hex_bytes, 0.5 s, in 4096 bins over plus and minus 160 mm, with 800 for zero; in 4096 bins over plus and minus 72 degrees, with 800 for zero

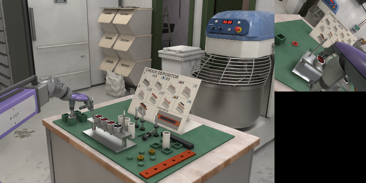R -266 507 1290, 17 97 15, 72 -23 66, 75, tips 15 3 122, 24 93 122, 6 93 123, -9 32 78, -19 32 71. Base. Camera 1550, 0 30 95, 100 0 0

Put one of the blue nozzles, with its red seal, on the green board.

36B9B585D7627F0835304800800800800800800800800800800800800800800800800800800
